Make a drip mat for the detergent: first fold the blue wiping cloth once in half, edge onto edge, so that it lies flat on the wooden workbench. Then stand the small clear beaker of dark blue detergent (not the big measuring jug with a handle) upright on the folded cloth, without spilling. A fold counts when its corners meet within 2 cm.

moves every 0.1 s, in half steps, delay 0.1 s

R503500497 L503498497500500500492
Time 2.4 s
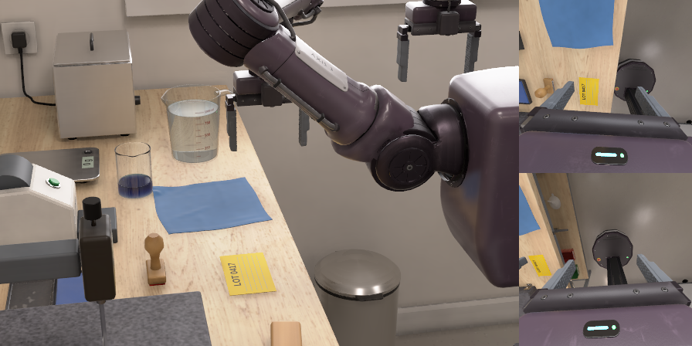C524 R572615614500600500598500517110e645550591 L499639595500600500598500517110e489565521

L495504506503500503500e503496503
L481512521509500505474e509490502
R504498498 L463522537515500511500e510488507
L447530555522498517460e498500511
L438536565526498519471e484514518
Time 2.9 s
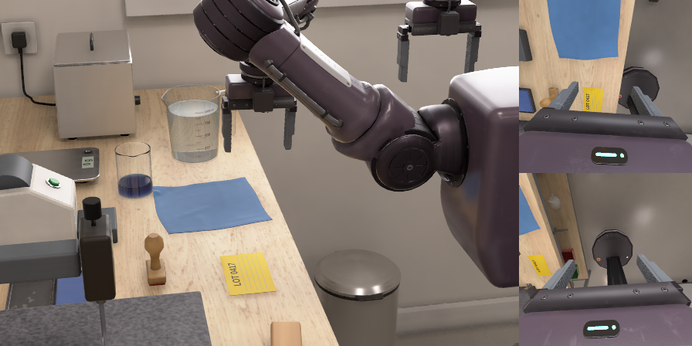C524 R573615614500600500598500517110e645550591 L493643601494600508598504518088e490563521

L432540571528500520467
L429540571529500521500
L431540569529498521476
L432538571529498521500
L432536571529500521480
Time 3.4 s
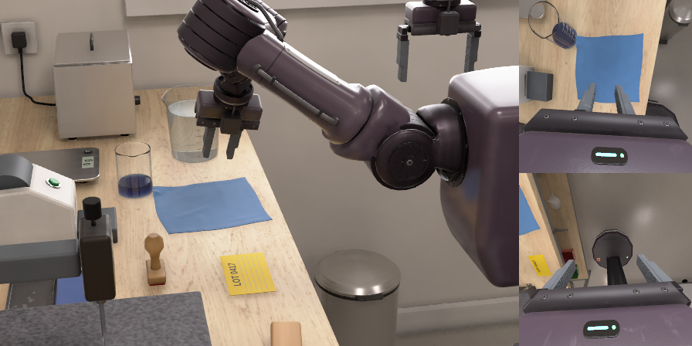C524 R572615614500600500598500517110e645550591 L474654621476592532596517522029e485569526

L435536568526500519500
L439538561523498516500e482530535
L447540555518498513500
L458540546
L469538537
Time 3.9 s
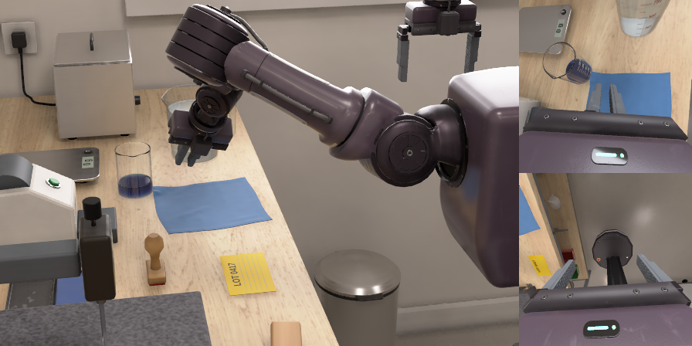C524 R572615614500600500598500517110e645550591 L457666639464580548593526527014e479577536

L477530528
L486518515
hold
hold
hold
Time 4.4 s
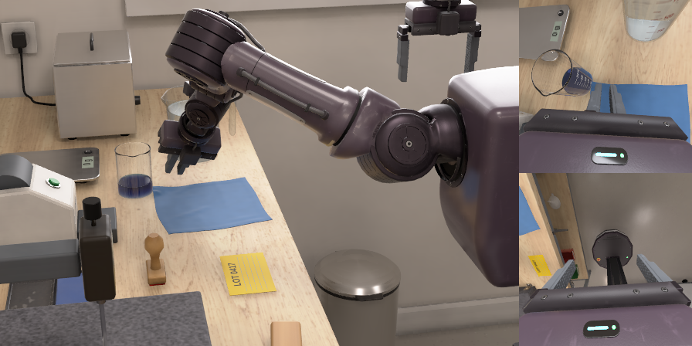C524 R572615614500600500598500517110e645550591 L452672644464579549593526527014e478580543

L503498500
hold
L500500500
L494508500
L487518502
